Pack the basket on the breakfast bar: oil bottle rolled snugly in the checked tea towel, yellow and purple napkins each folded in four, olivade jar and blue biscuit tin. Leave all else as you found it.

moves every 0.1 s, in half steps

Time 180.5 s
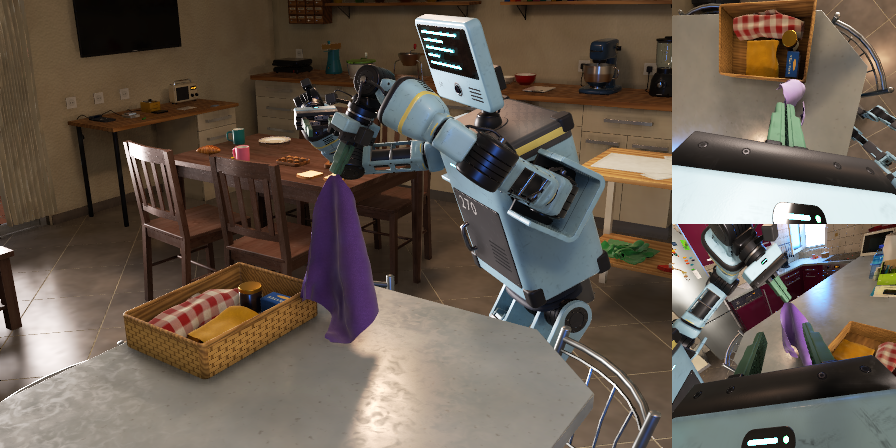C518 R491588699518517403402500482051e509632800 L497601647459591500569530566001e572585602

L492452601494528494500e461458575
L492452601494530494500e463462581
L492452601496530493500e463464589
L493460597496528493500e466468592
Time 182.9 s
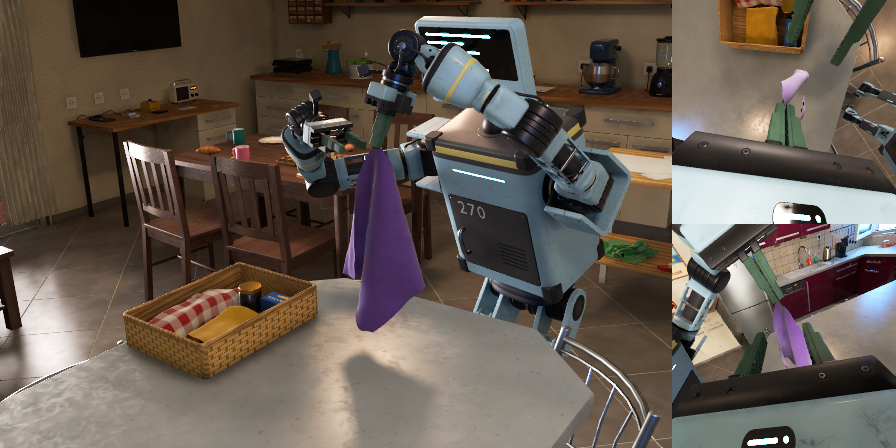C518 R511588650556517419418500443051e486632750 L522586634468594493565527571001e603573616

B500499562
B500499553
B500499542
B499500530
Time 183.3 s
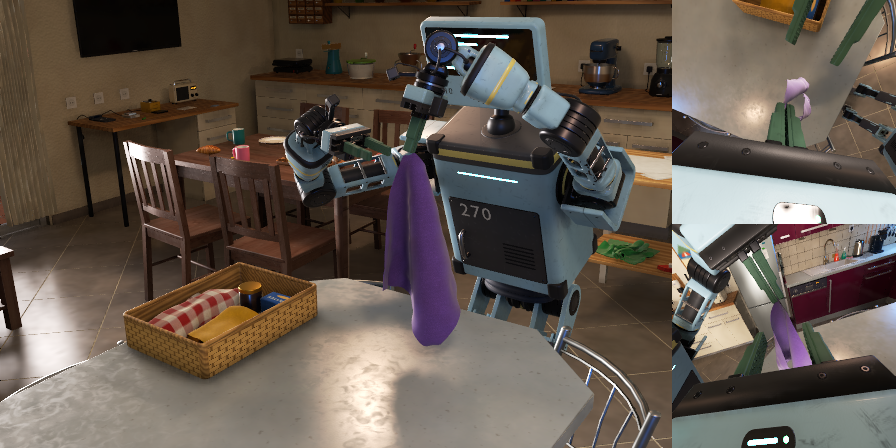C518 R524588634569517429428500430051e483632728 L537586620469594488552527581001e620573616

B500500516
hold
hold
hold
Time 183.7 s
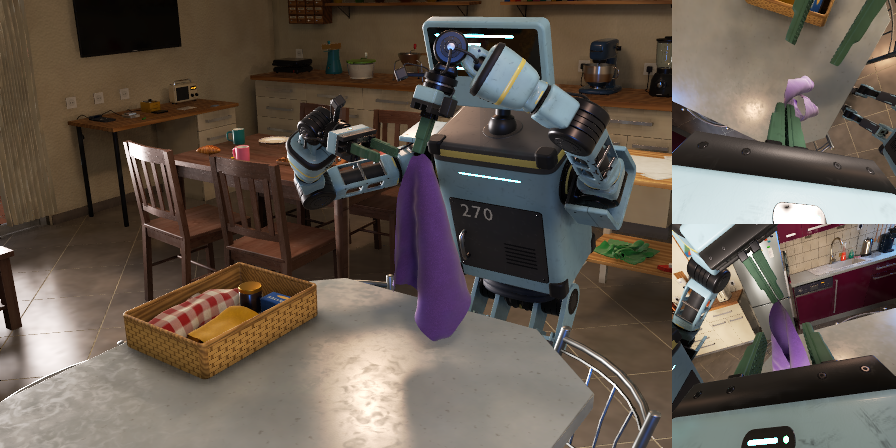C518 R526587631570517431430500428051e483632724 L540586618470594487550527583001e623573616

hold
hold
hold
hold
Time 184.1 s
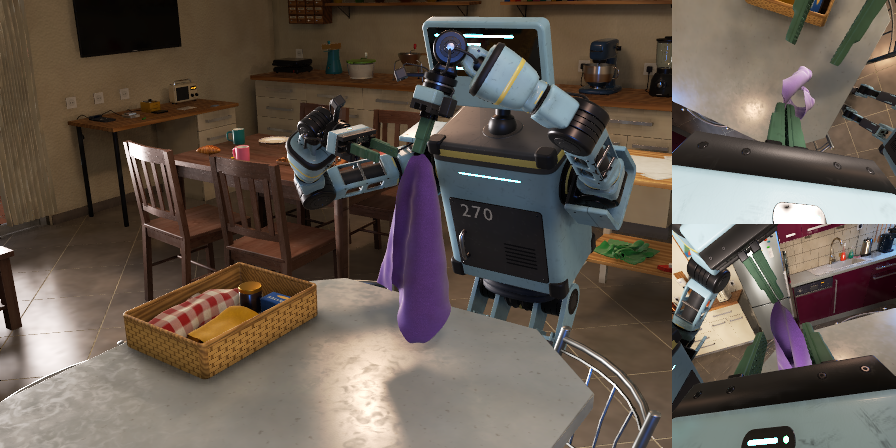C518 R526587631570517431430500429051e483632724 L540586618470595487550527583001e623573616

hold
hold
hold
hold
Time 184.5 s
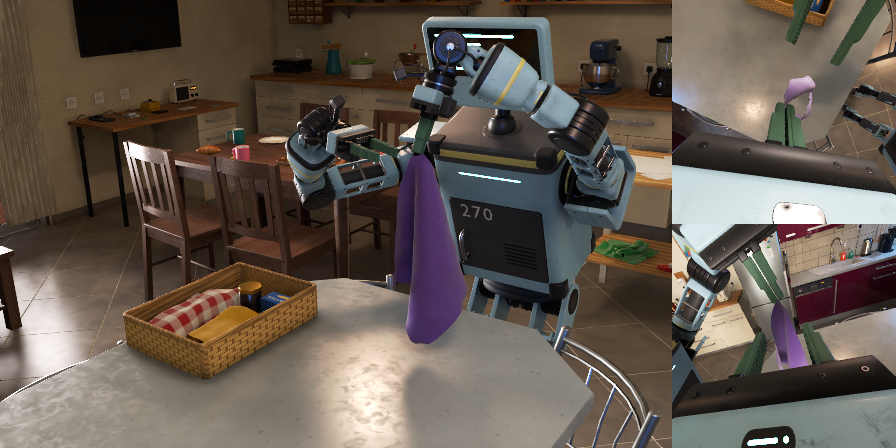C518 R526587631570517431430500429051e483632724 L540586618470595487550527583001e623573616

hold
hold
hold
hold
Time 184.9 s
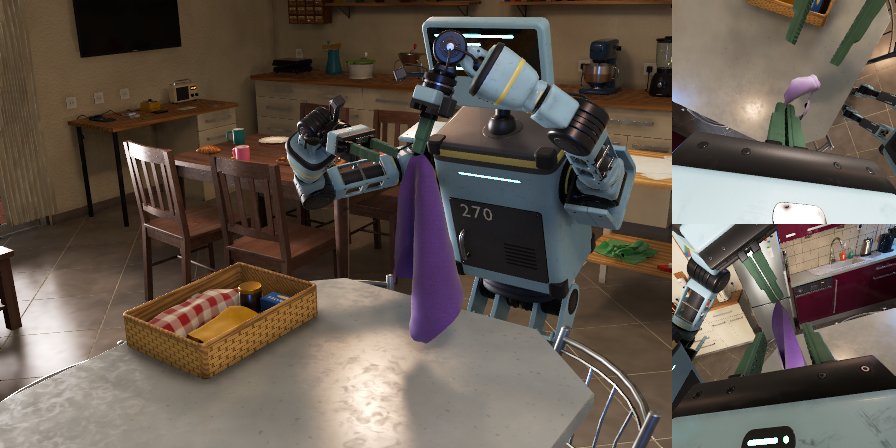C518 R526587631570517431430500429051e483632724 L540586618470595487550527583001e623573616

hold
hold
hold
hold
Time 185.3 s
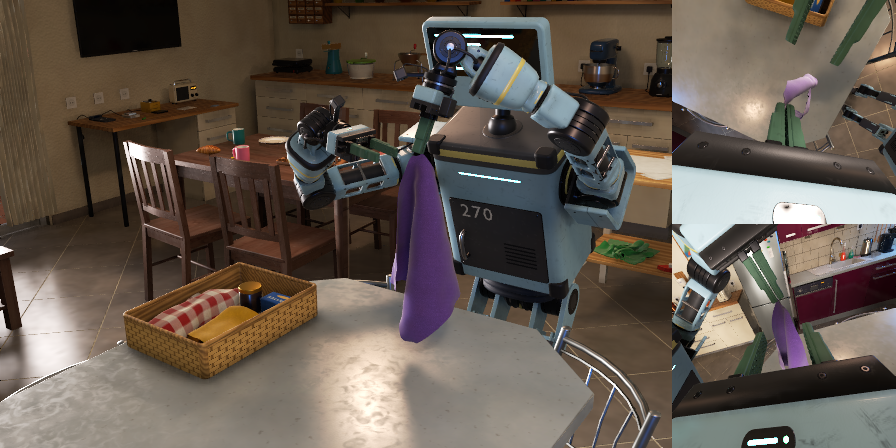C518 R526587631570517431430500429051e483632724 L540586618470595487550527583001e623573616

hold
hold
hold
hold
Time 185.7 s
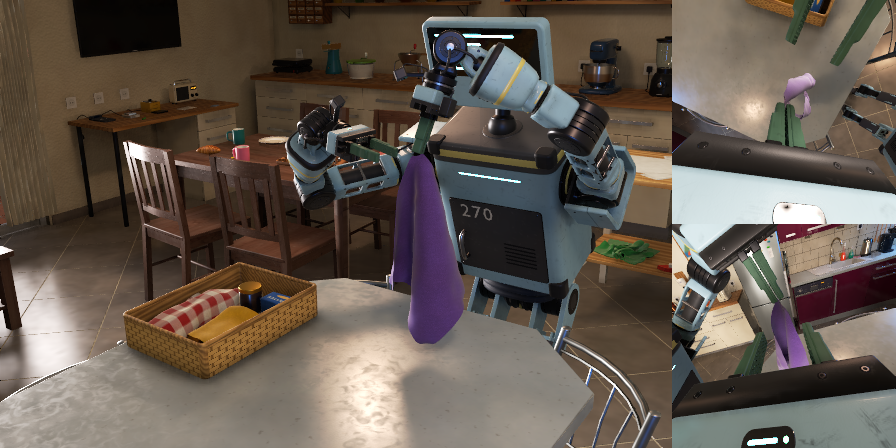C518 R526587631570517431430500429051e483632724 L540586618470595487550527583001e623573616

hold
hold
hold
hold
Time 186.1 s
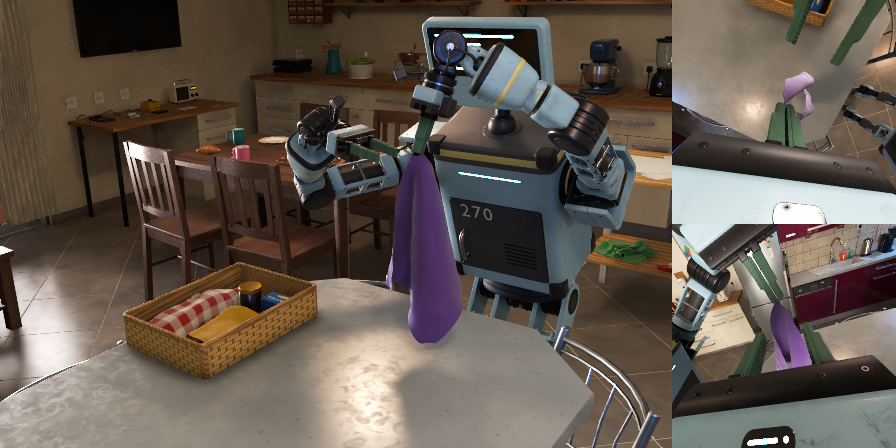C518 R526587631570517431430500429051e483632724 L540586618470595487550527583001e623573616

hold
hold
hold
hold
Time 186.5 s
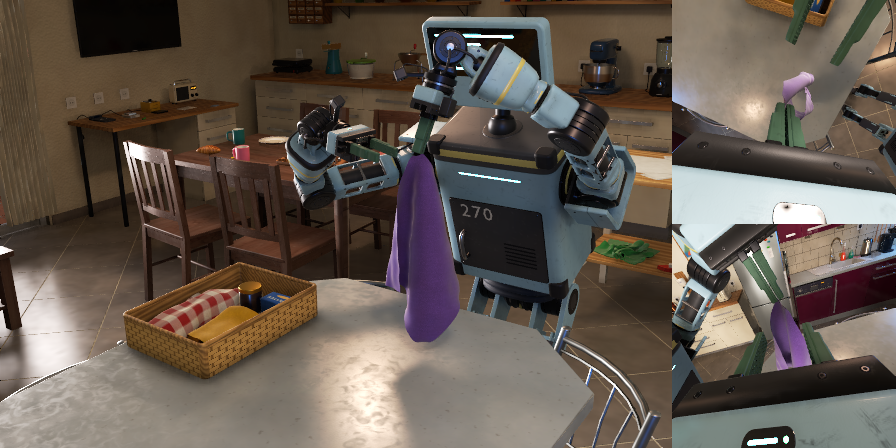C518 R526587631570517431430500429051e483632724 L540586618470595487550527583001e623573616

hold
hold
hold
hold
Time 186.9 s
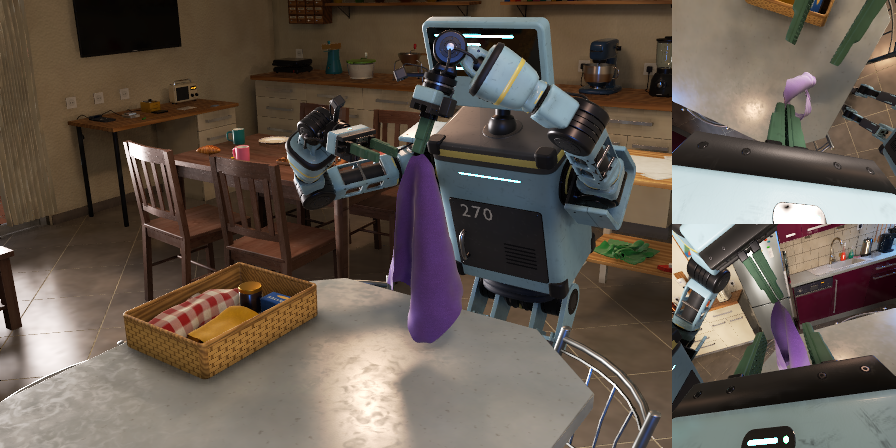C518 R526587631570517431430500429051e483632724 L540586618470595487550527583001e623573616

hold
R518508471499474498486
R535514445499448496480
R549516436498448494500
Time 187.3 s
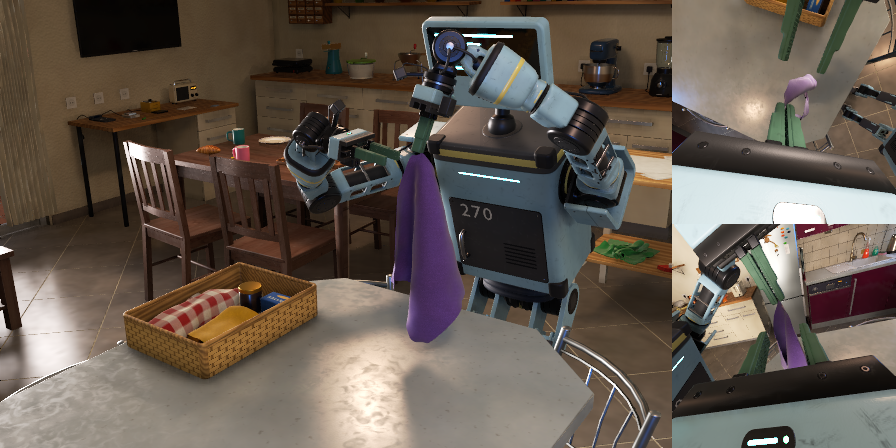C518 R529589626582516446445500417036e488632713 L540586618470595487550527582001e623573616

R553510448497462497500
R554506466497480499500
R550502478500494500492
R530504488
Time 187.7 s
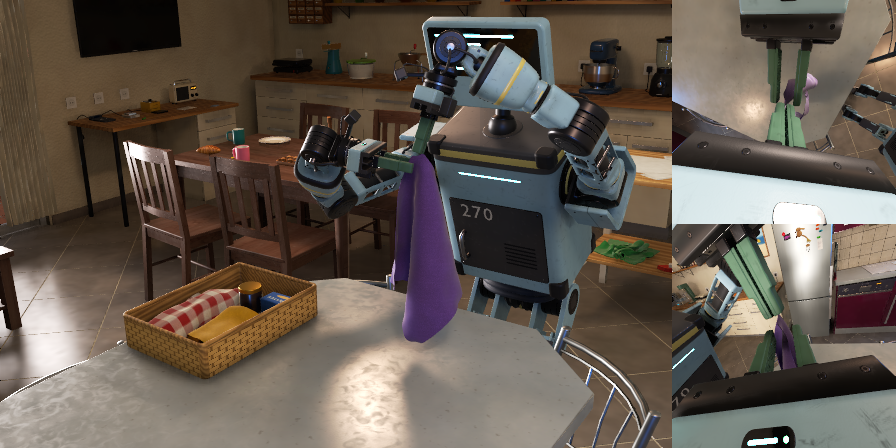C518 R541590617591514461461500408023e497631699 L540586618470595487550527583001e623573616

R509504495500500500492
R496506499
R496504501500500500493
R496502501
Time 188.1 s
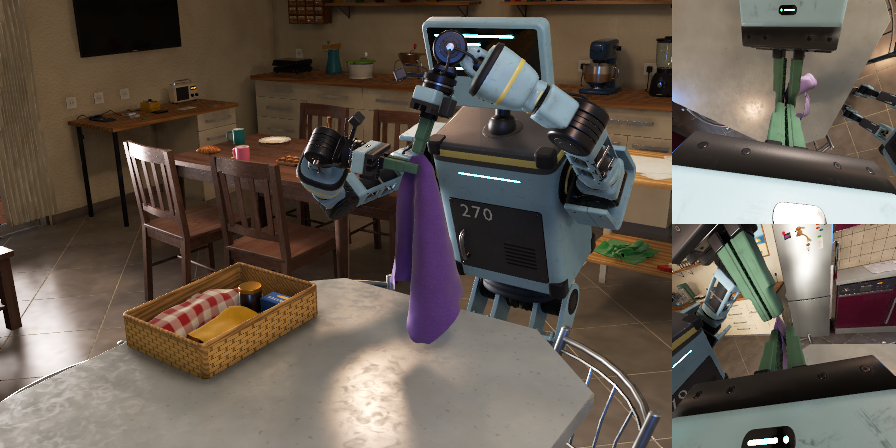C518 R541591617591514462461500408005e497631699 L540586618470595487550527583001e623573616

R496506501
R496532501501500502500e492514513
R495562504502500506500
R493574504504500507500
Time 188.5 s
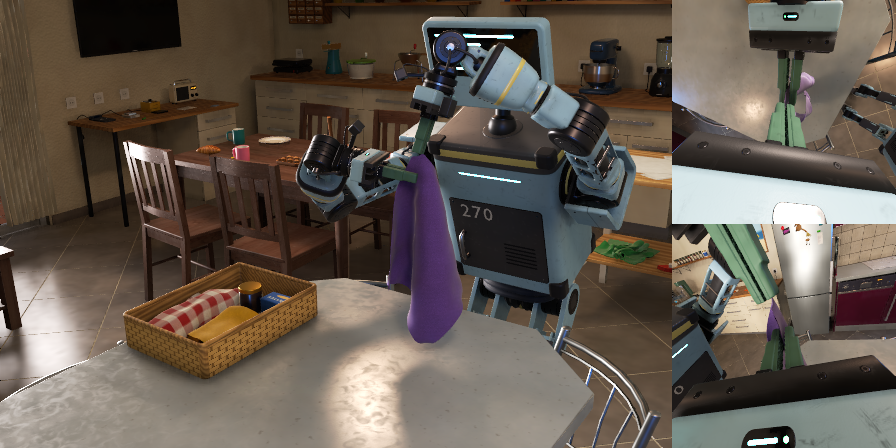C518 R541598617591516461461500408005e496634701 L540586618470595487550527583001e623573616

R493576504504500507500
R493578504502500508500
R491580505502500508500
R487578506502500508500
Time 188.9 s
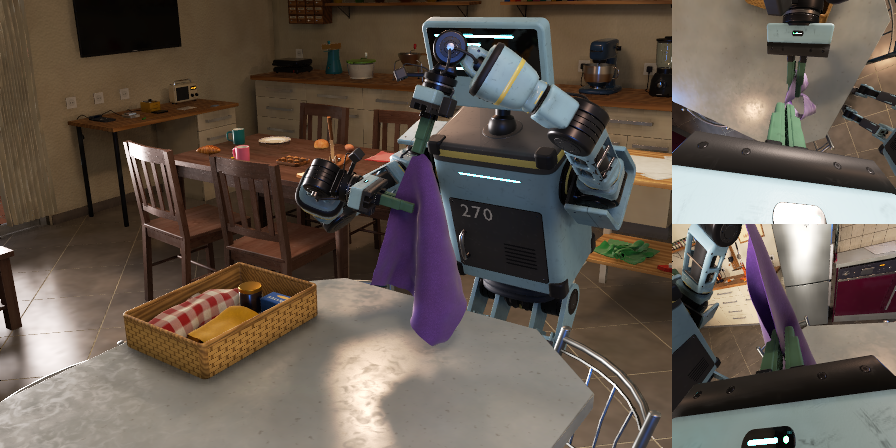C518 R539615618590522462461500408005e495643705 L540586618470595487550527583001e623573616

R485578507504500507500e495528523
R485580507504498507500e495526523
R486580509502498508500e498528521
R485580507502500506500e500530521
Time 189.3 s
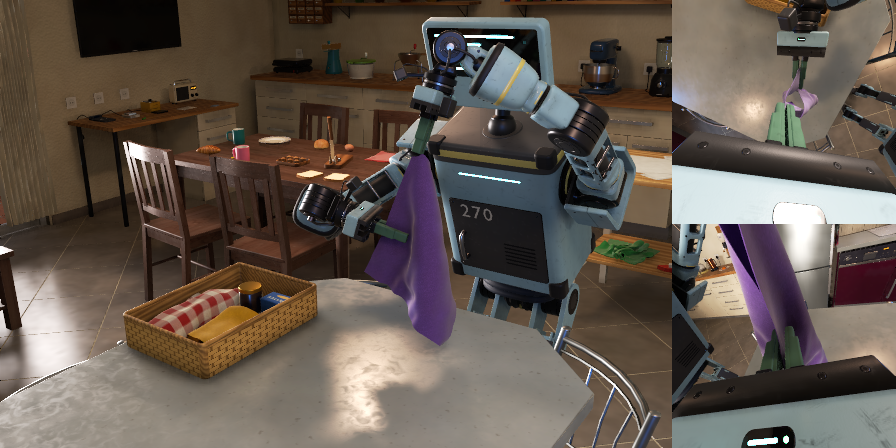C518 R536633619589527463461500408005e494650710 L540586618470595487550527583001e623573616

R485574507502500506500
R489558506504500505500
R495532504
R498514501
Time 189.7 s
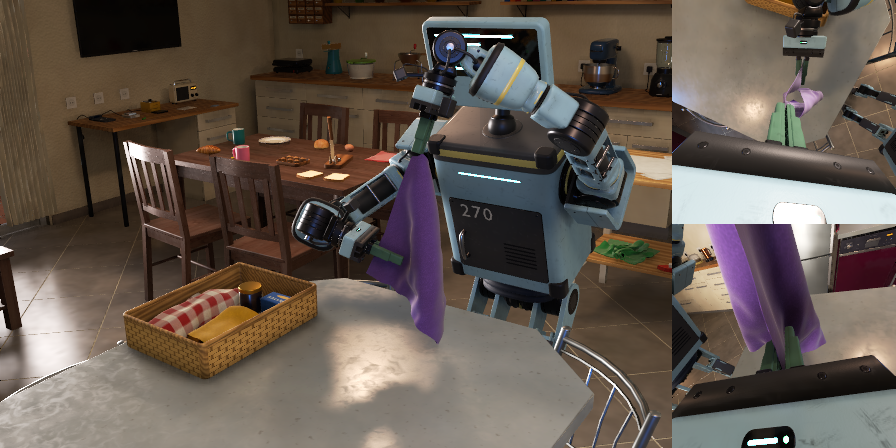C518 R533645620588531463461500408005e495654713 L540586618470595487550527583001e623573616

hold
hold
hold
hold
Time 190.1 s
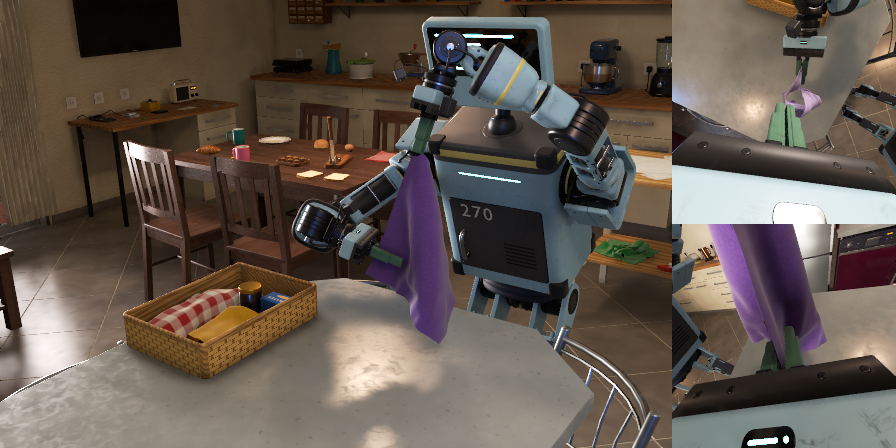C518 R533645620588531463461500408005e495654713 L540586618470595487550527583001e623573616

hold
R498498501
hold
hold
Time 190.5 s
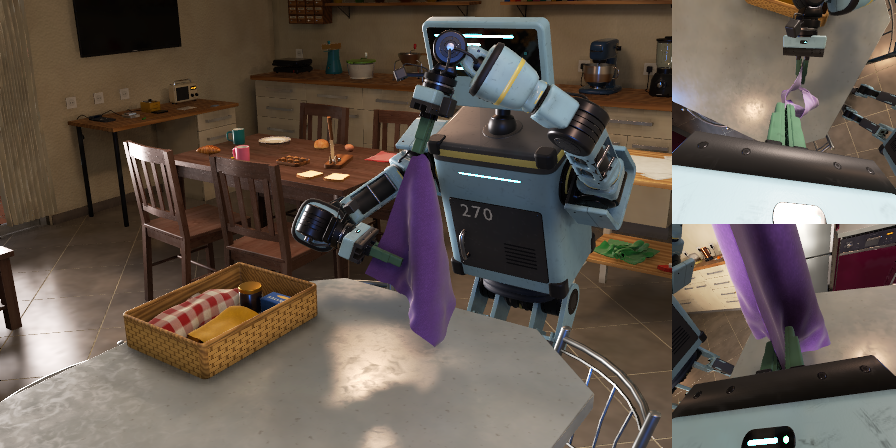C518 R533645620588531463461500408005e495654713 L540586618470595487550527583001e623573616

hold
hold
hold
hold
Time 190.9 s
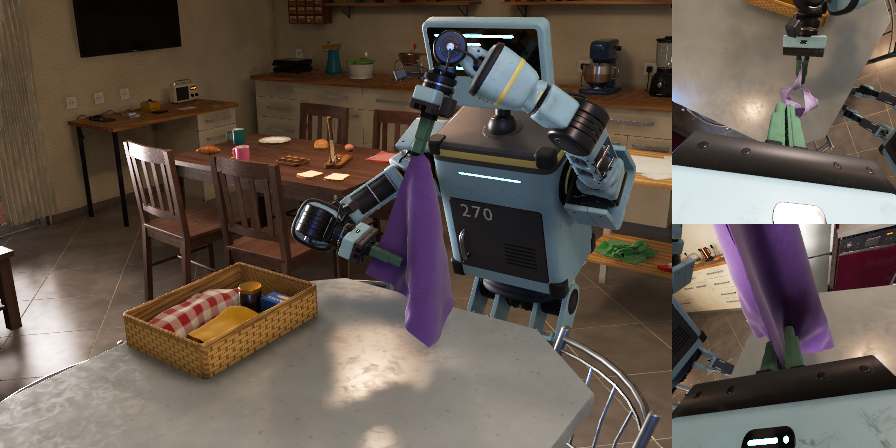C518 R533645620588531463461500408005e495654713 L540586618470595487550527583001e623573616

hold
hold
hold
hold
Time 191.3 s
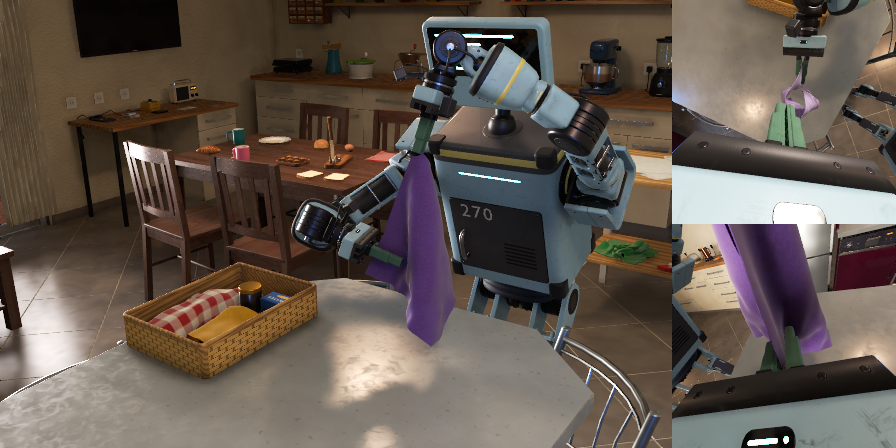C518 R533645620588531463461500408005e495654713 L540586618470595487550527583001e623573616

hold
hold
hold
hold
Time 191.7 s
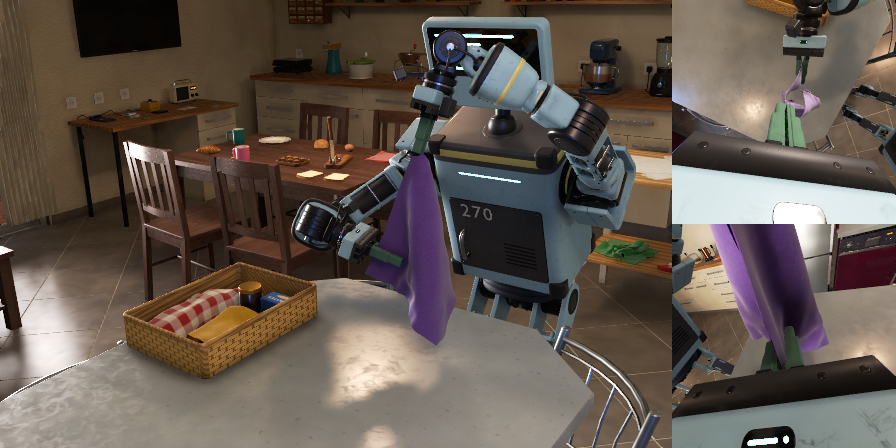C518 R533645620588531463461500408005e495654713 L540586618470595487550527583001e623573616

hold
hold
hold
hold
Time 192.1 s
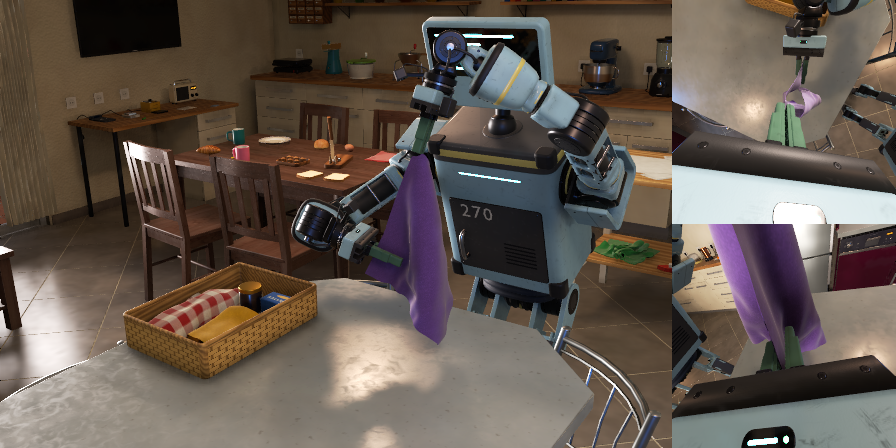C518 R533645620588531463461500408005e495654713 L540586618470595487550527583001e623573616

hold
hold
hold
hold
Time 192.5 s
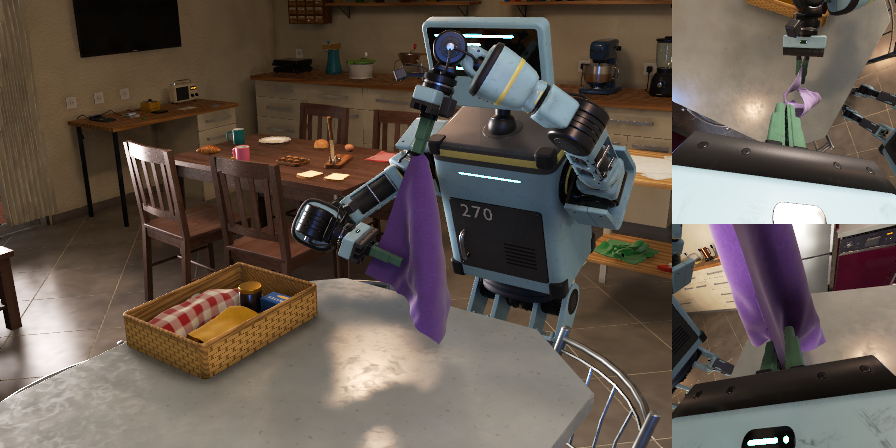C518 R533645620588531463461500408005e495654713 L540586618470595487550527583001e623573616

hold
hold
hold
hold
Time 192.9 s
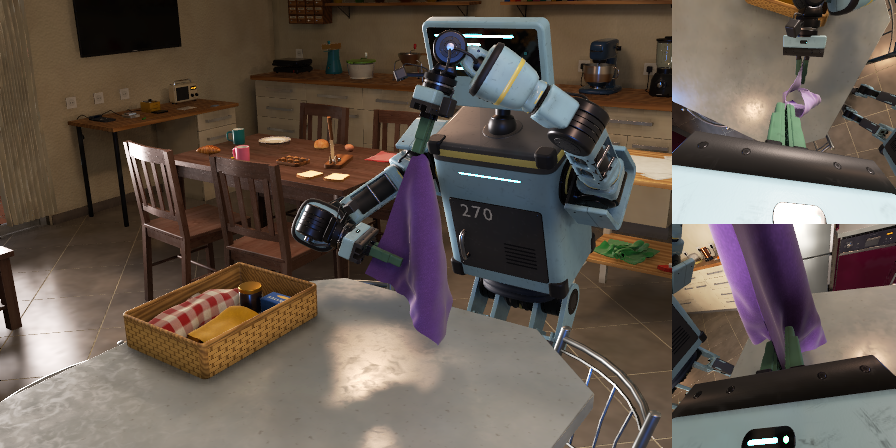C518 R533645620588531463461500408005e495654713 L540586618470595487550527583001e623573616

hold
hold
hold
hold
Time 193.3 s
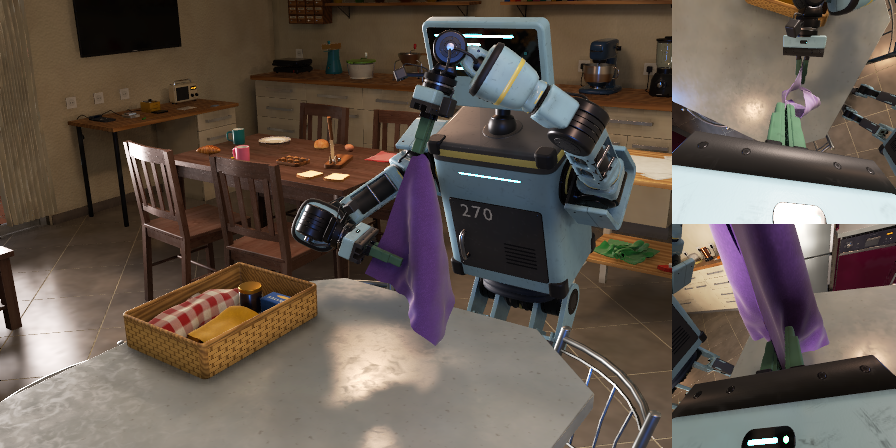C518 R533645620588531463461500408005e495654713 L540586618470595487550527583001e623573616

hold
hold
hold
hold
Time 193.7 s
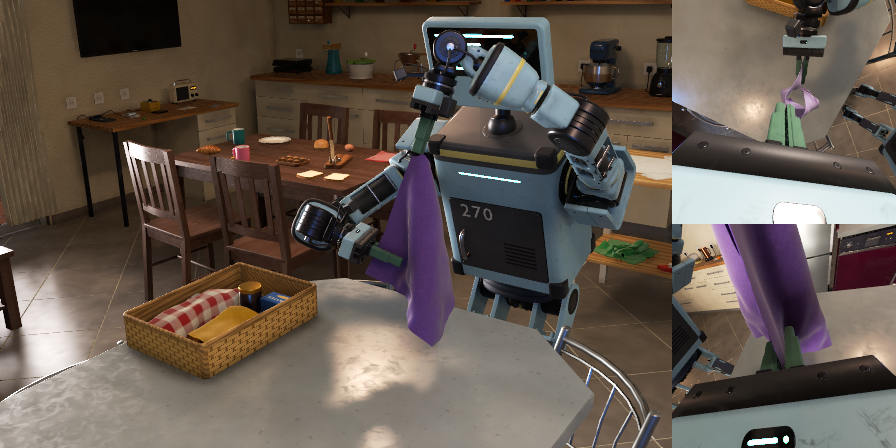C518 R533645620588531463461500408005e495654713 L540586618470595487550527583001e623573616

hold
hold
hold
hold
hold
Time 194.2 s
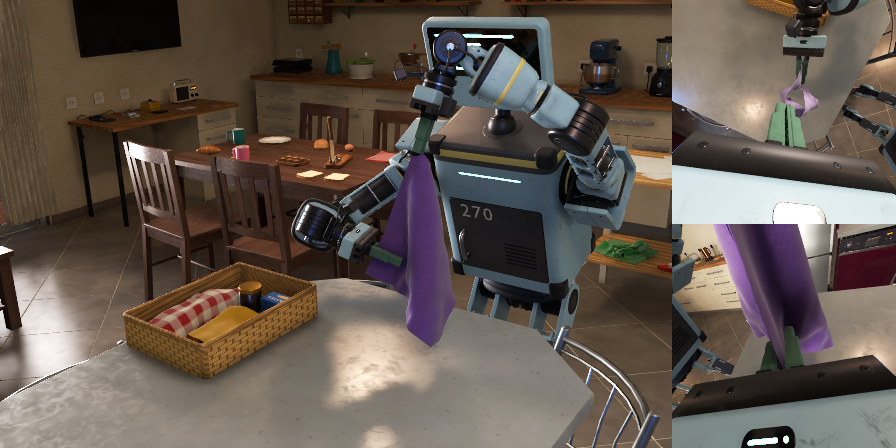C518 R533645620588531463461500408005e495654713 L540586618470595487550527583001e623573616

hold
hold
hold
hold
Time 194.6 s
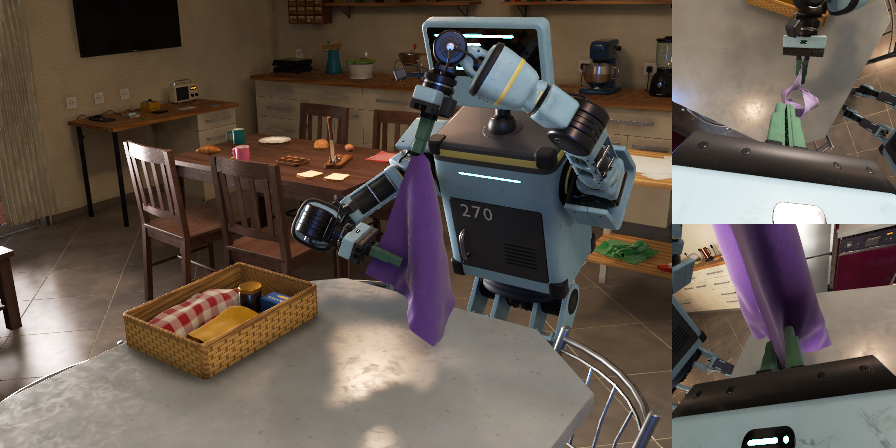C518 R533645620588531463461500408005e495654713 L540586618470595487550527583001e623573616

hold
hold
hold
hold
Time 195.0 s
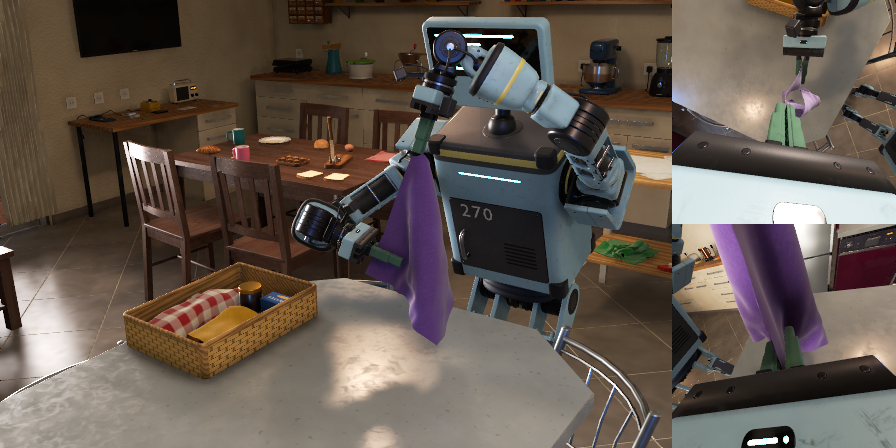C518 R533645620588531463461500408005e495654713 L540586618470595487550527583001e623573616

hold
hold
hold
hold
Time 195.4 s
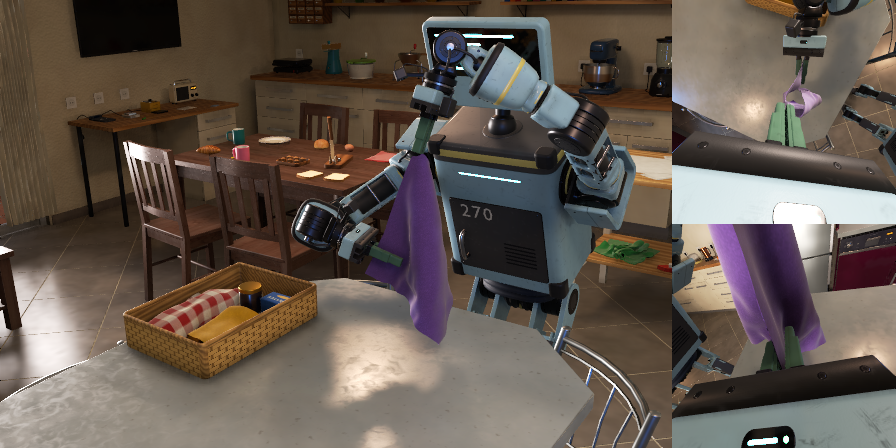C518 R533645620588531463461500408005e495654713 L540586618470595487550527583001e623573616

hold
hold
hold
R485512507
R471522513
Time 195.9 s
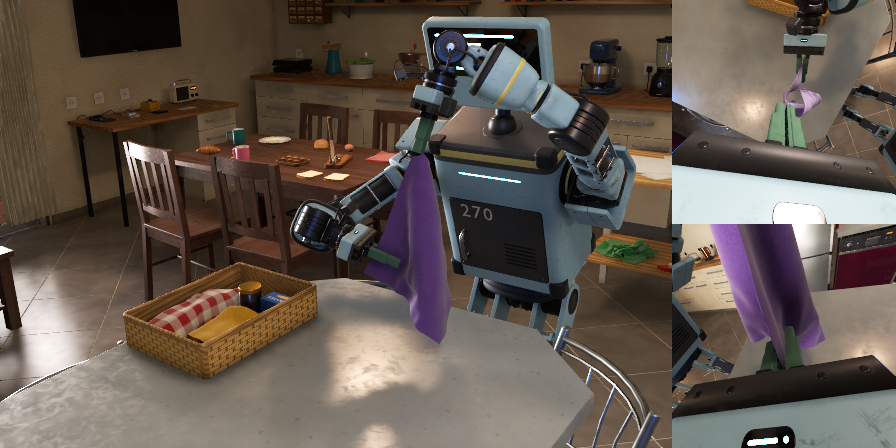C518 R531647621588531463461500408005e495654713 L540586618470595487550527583001e623573616

R465526515
R467524515
R467526515
R469524514
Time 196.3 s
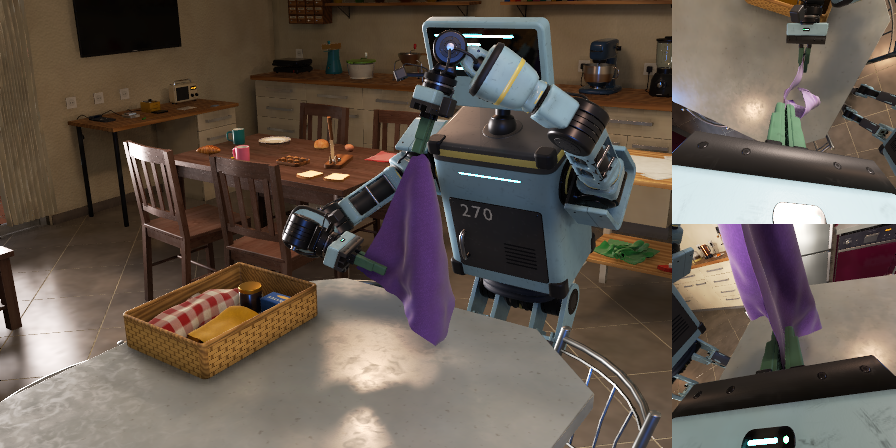C518 R524652624588531463461500408005e494656717 L540586618470595487550527583001e623573616

R480514509
hold
hold
R502500499500500500495
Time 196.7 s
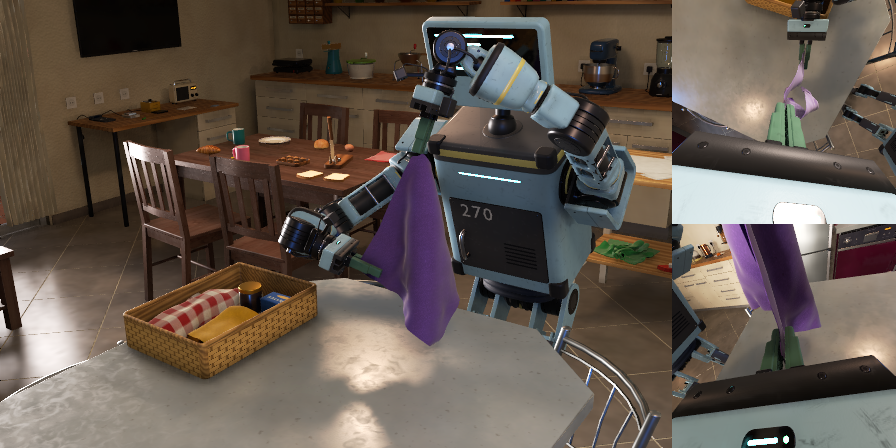C518 R522653625588531463461500408005e493657718 L540586618470595487550527583001e623573616

hold
hold
hold
hold
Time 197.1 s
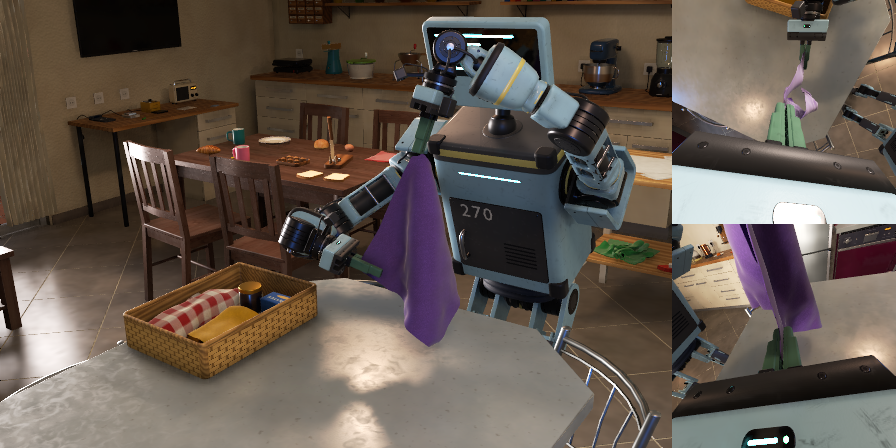C518 R522653625588531463461500408002e493657718 L540586618470595487550527583001e623573616

hold
hold
hold
hold
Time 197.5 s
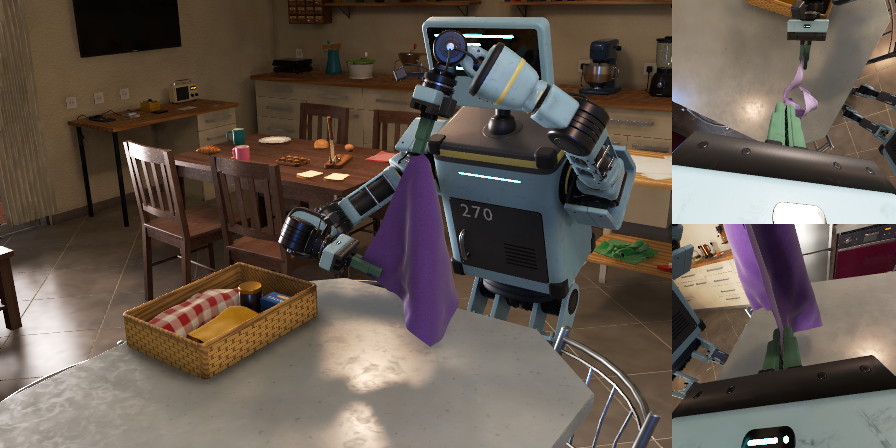C518 R522653625588531463461500408002e493657718 L540586618470595487550527583001e623573616

hold
hold
hold
hold
